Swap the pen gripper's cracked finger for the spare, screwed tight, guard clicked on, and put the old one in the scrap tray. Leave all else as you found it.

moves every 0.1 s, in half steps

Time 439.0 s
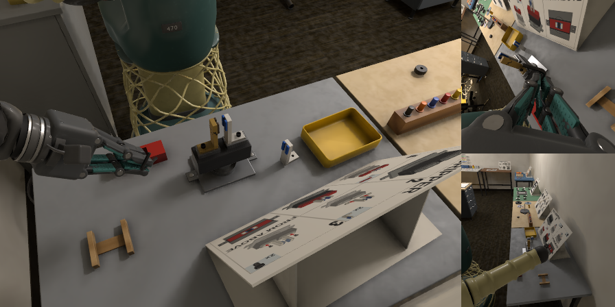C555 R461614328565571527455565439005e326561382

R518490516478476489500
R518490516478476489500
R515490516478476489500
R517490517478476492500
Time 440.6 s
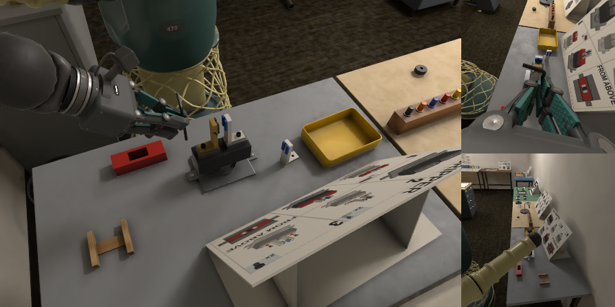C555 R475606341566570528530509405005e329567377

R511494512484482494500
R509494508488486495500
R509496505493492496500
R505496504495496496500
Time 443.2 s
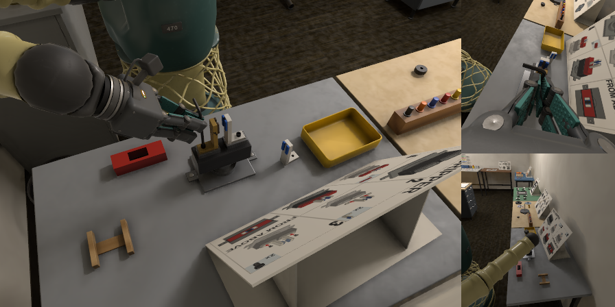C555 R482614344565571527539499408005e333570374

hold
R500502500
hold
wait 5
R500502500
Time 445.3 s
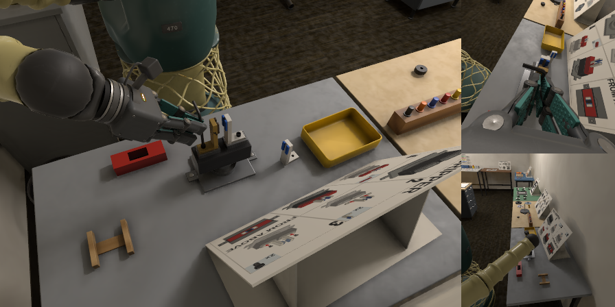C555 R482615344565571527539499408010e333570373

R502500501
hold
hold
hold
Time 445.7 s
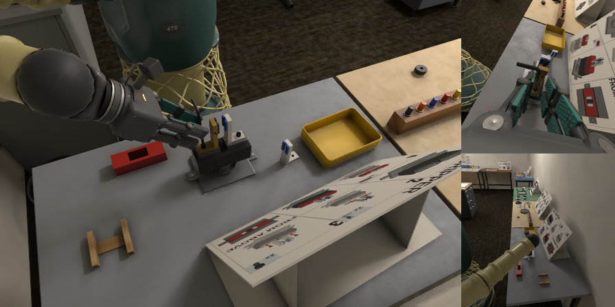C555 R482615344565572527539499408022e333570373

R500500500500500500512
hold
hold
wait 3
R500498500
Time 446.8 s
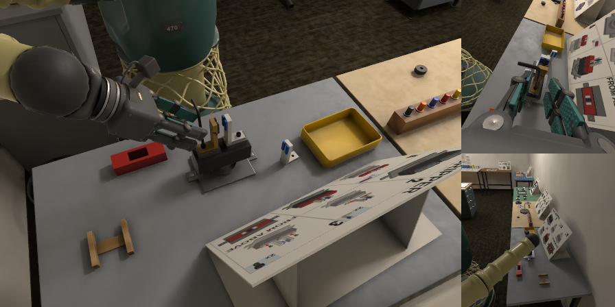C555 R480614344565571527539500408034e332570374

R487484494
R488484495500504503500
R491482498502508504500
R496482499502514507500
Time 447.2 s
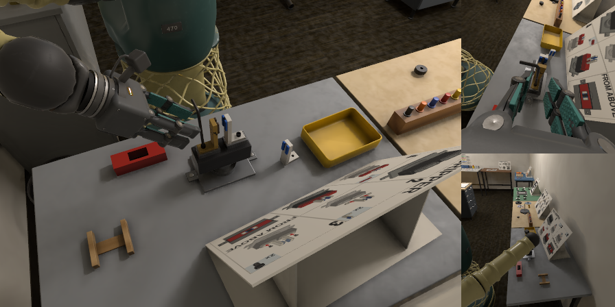C555 R477610343564572525536501407034e330568376

R498480499503518508500e501474511
R502478501504524511500e504466514
R504480501505528512500
R506480502505530515500
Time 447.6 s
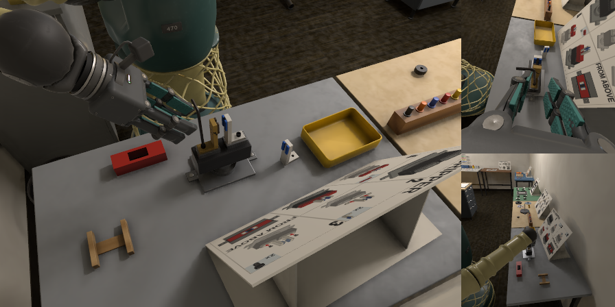C555 R477606342562576517519506402034e331561379

R506478502505530515500
R505478504505530515500
R503478503505530515500
R504478501504530514500
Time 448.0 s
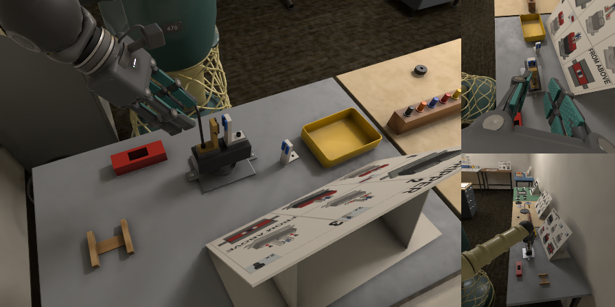C555 R478602343557582508499511401034e335548384

R506480502504530514500
R505482504505532515500e527448523
R505486504505532515500e530448523
R506490505507530514500
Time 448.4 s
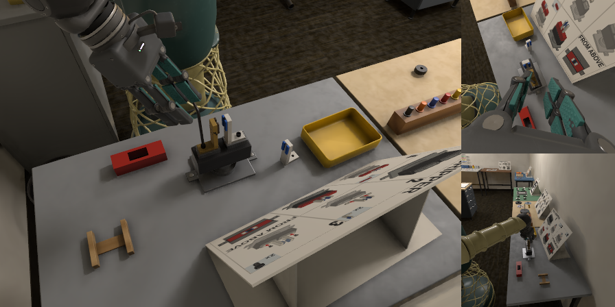C555 R479598343548588498471514405034e341536389

R508492506507530514497
R508496506505532515500
R509498508505532515500
R511500509505532515500
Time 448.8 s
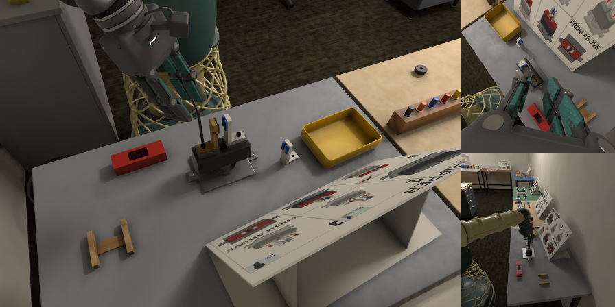C555 R480597345538592493449514415031e350525395

R509500508505532515500
R508500506507532516500e554460523
R509500508507530516500
R509502508505530515500
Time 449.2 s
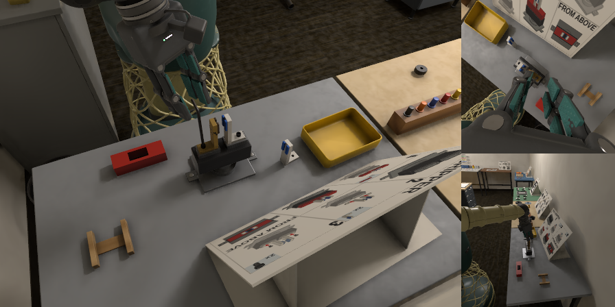C555 R482597346525596490429511431031e361516400

R509500508505532515497
R509498508505532515500
R509500508505530515500
R508502506505526512500e548480515
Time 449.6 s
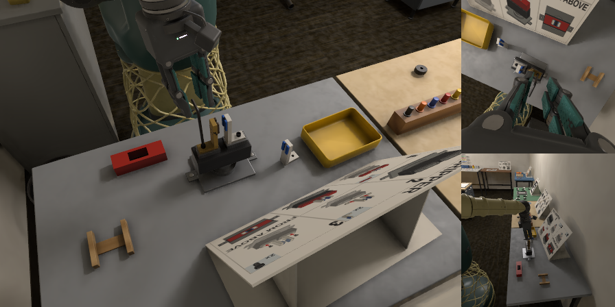C555 R484597348511599490414505450028e374508405

R508500506504522511500e539488510
R505500504503518508500
R505502504503512505500
R502500501500506503500
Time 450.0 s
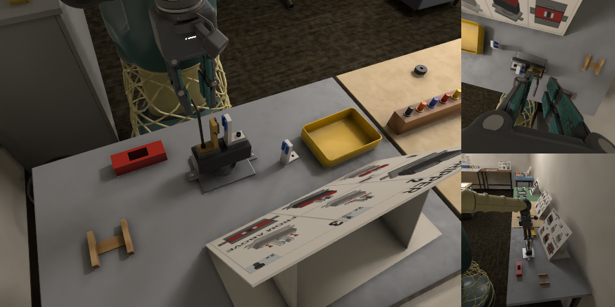C555 R485597349504600492408501462028e381506407

hold
R499500502500500500500
R502500501
hold
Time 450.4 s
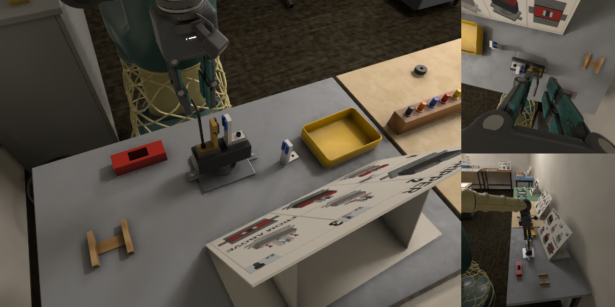C555 R485597349504600492407500463028e381506407

R502504501
R500510500500500500495
R500518500
R501524498500498500495
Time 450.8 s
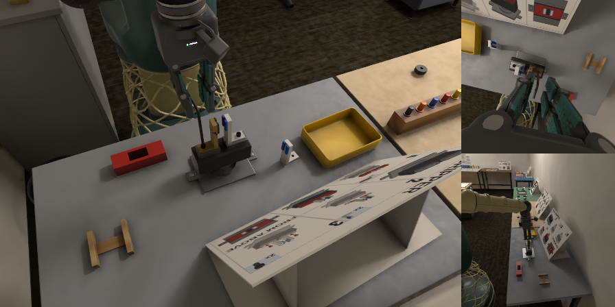C555 R485600349504600492407500463021e382506407

R501524498
R501522498
R500518500
R500514500
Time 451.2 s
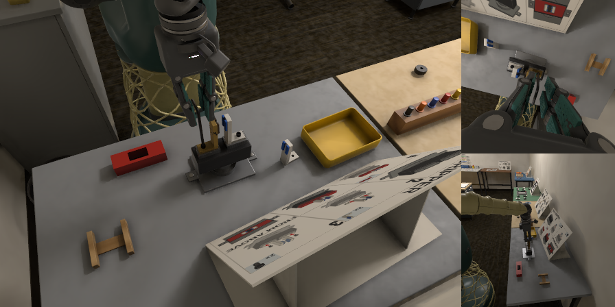C555 R485604349504600492408500462020e383507405

hold
R500502500499500502497
hold
R502498501500500500500
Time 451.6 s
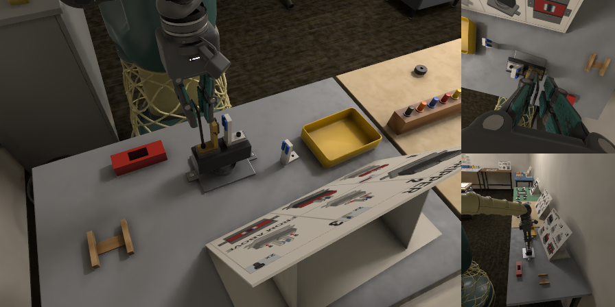C555 R485605349503600491408500462017e383507405

hold
hold
hold
R500500500500500500483
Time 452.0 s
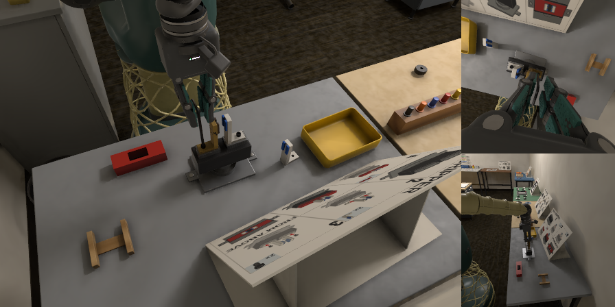C555 R486605349503600492408500462017e383507405

R500500500
hold
hold
hold
hold
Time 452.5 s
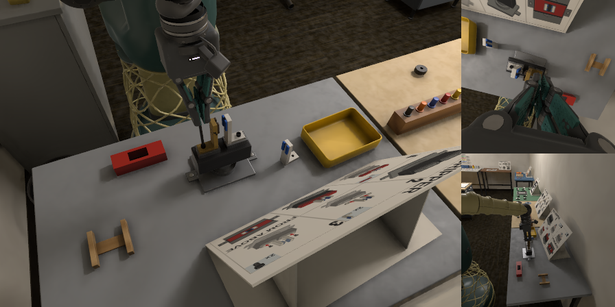C555 R485605348503600492408500462004e383507405

R503500497502500501500
R504500495506500502500
R505500494507500504500
R504500495507500504500
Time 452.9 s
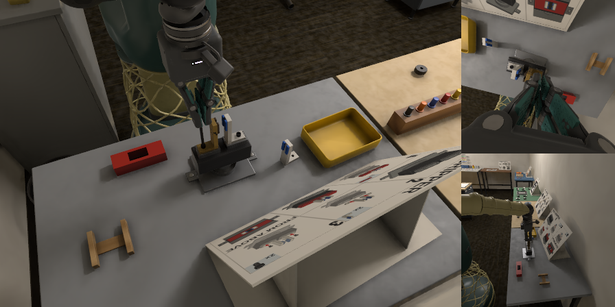C555 R486605348502600495408500462004e385509403

R504498495506496502500
R502500494506492502500e500514479
R501500496504488501500
R501500498502484501500
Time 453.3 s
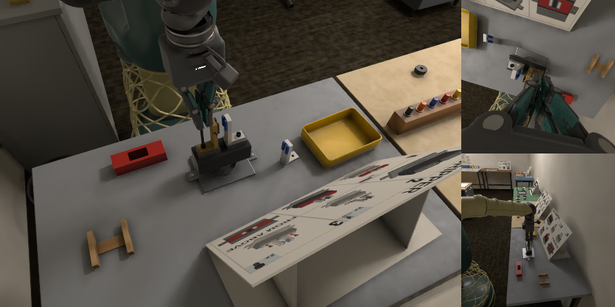C555 R486605346500600500410500457004e385511400

R500500500500482500500
R502498501498480499500
R500500500498478499500
R500500500500480500500
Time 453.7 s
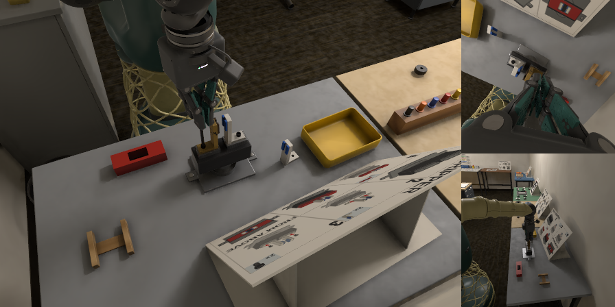C555 R486605346500600500418500442004e384513398

R502500501500488500500
hold
hold
hold
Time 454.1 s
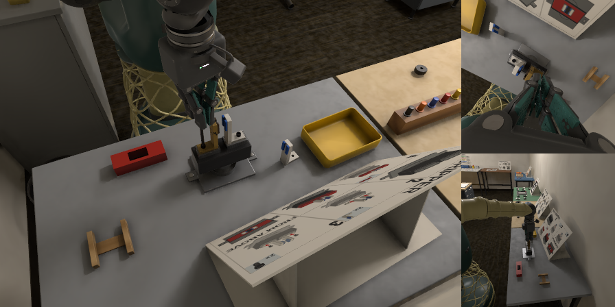C555 R487605346500600500420500440004e383513397

R500500500500492500500
R499500502500484500500e489512488
R499500502500480500500
R500500500500480500500
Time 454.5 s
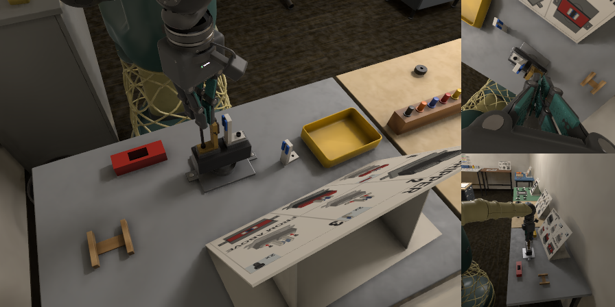C555 R486605346500600499428500431004e381515396

R500500500502482501500
R502500501502484501500
R499500502500490500500
R499500502
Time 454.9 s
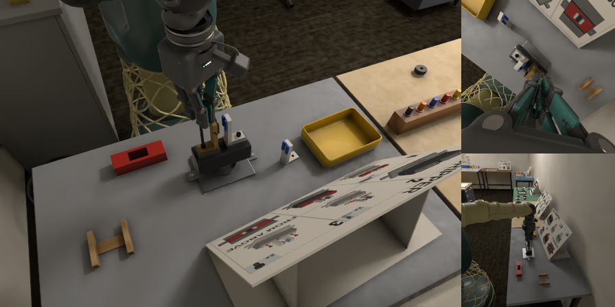C555 R486605346500600500434500424004e381516394

hold
hold
R502500501502488501500
R502500501500476500500
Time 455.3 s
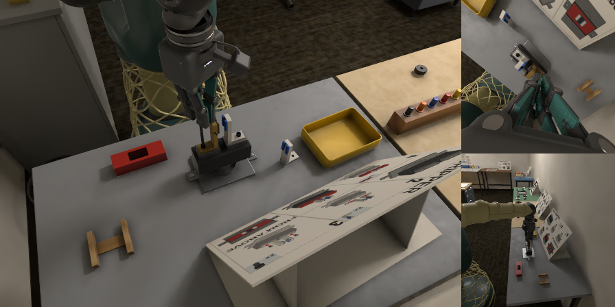C555 R486605346500600500439500421004e380517394

R500500500500464500500e487520481
R500500500500452500500
R500500500500438500500
R500500500500428500500e479534469
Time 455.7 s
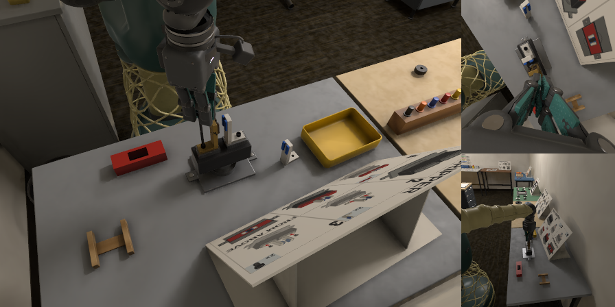C555 R486605346500600500468500405004e377521389

R500500500500424500500
R500500500500424500500
R502500501500424500500e483538470
R500500503500422500500
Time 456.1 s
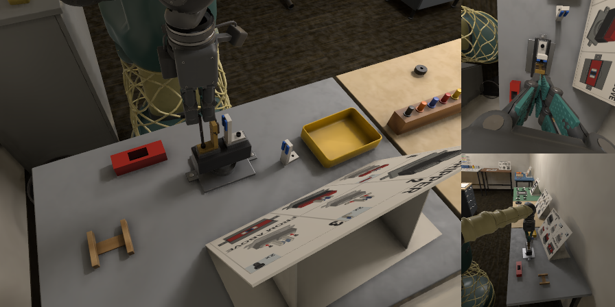C555 R486605346500600500525500403004e374529383

R500502500501422498500
R500502500501424498500e486536473
R502502501501424498500
R502502501500424500500
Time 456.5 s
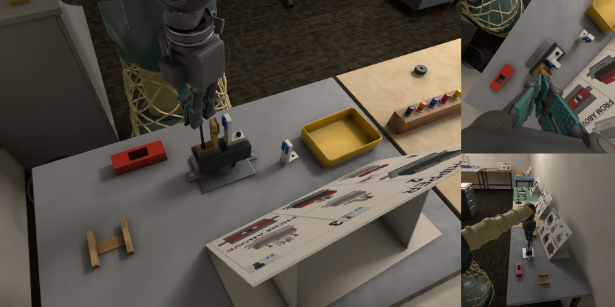C555 R486605346500600500579500438004e371536378

R500502503500422500500e491536477
R502502501503422500500
R500502500503424500500
R502502501500424500500e494532479
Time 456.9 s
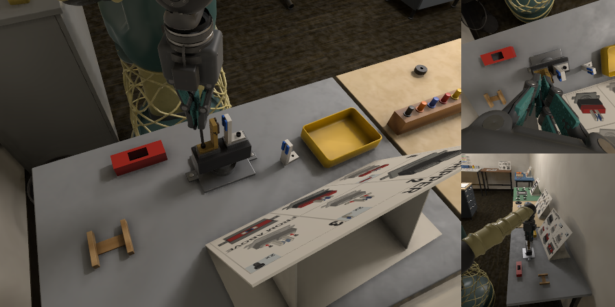C555 R487605346500600500600500491004e369543373

R500502503500422500500
R500502500502422501500
R500502500503424500500e499532483
R502502501502426501500
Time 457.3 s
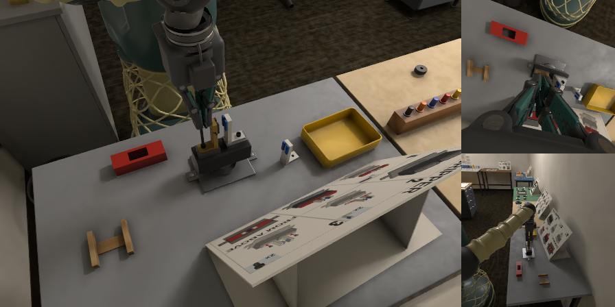C555 R487605346500600500588500547004e368549370

R502502501502434501500e500528484
R502500501500444500500
R502500501500458500500
R502500501500472500500
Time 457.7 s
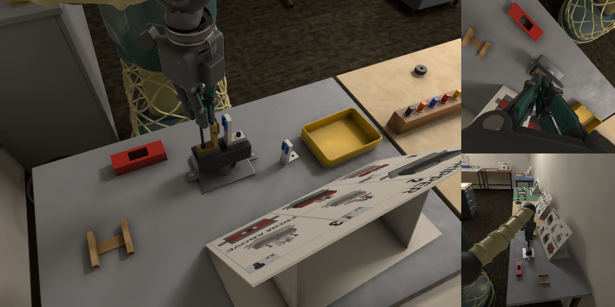C555 R487605346500600500566500575004e368554367

R502500501502486501500
hold
hold
R499500502500500500528
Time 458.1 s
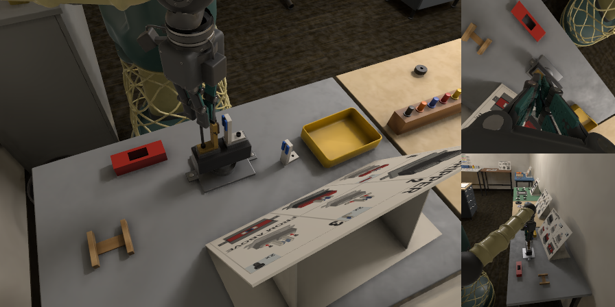C555 R487605346500600500561500579004e368554367

hold
hold
hold
hold
R502500501
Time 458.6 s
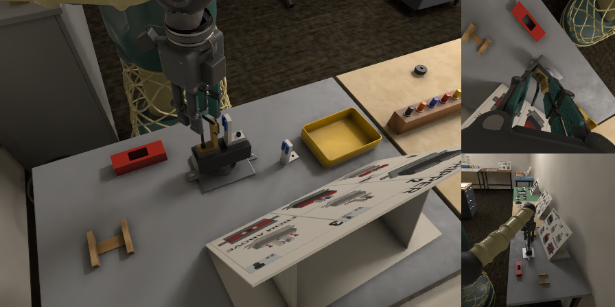C555 R487605346500600500561500579034e368554367

hold
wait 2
R500500500500500500540
R500500500500500500540
R500500500500500500540
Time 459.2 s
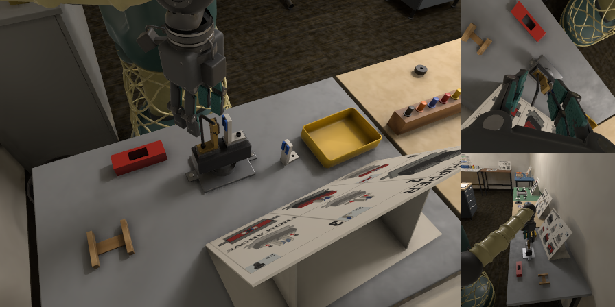C555 R487605346500600500561500579062e368554367

R502500501500500500540
R502500501500500500522
hold
hold
R500498500
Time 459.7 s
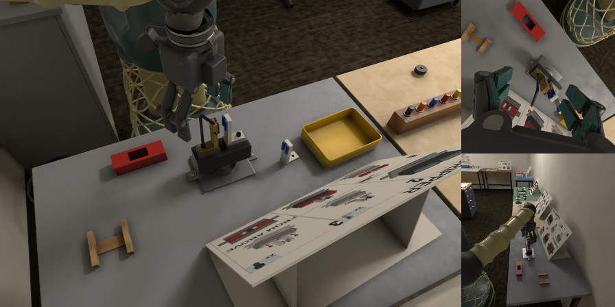C555 R487605347500600501561500579095e368554367

R500498500500506500500
R502498501500520500500
R503500500500538500500e502492504
R503500500500554500500
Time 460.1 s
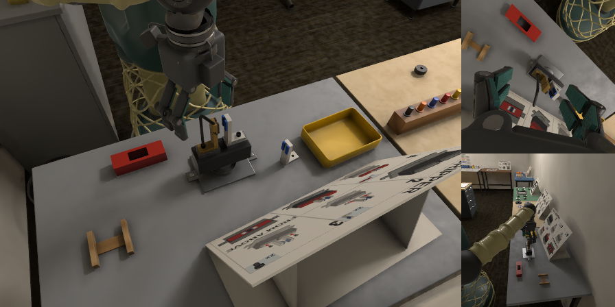C555 R487605346500600501569500572095e369553368

R500500500500570500500e500478513
R499498502500586500500
R499498502500594500500e502466520
R502500501500598500500
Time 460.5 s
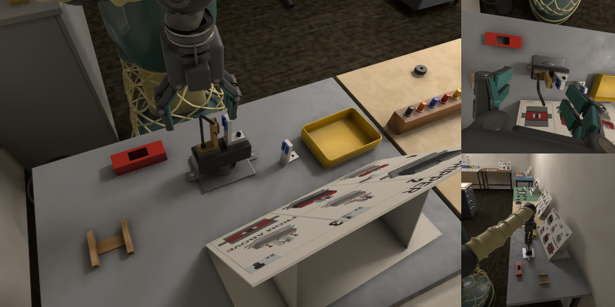C555 R487605346500600501599500515095e369547371

R502500501499598502500e506464521
R500498500499598502500
R500500500500598500500e508462525
R500498500498598499500
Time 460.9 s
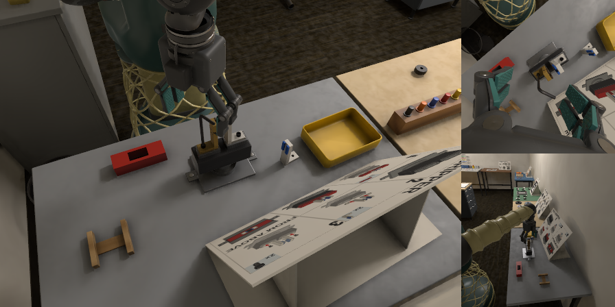C555 R487605346500600501583500444095e371538376

R500498500500598500500e511460528
R502498501500600500500
R502500501500600500500e515460531
R500498500500598500500
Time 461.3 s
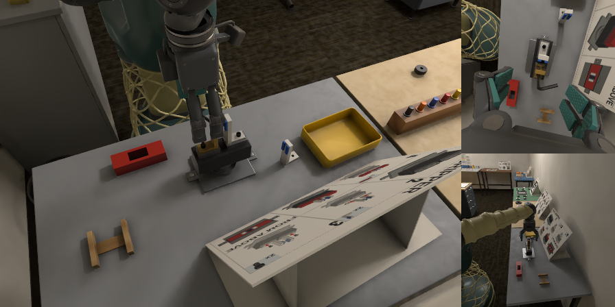C555 R487605346500600500531500405095e374529383

R500498500500598500500e520458535
R500498500499598502500
R502500501499598502500e527456539
R502500501500598500500
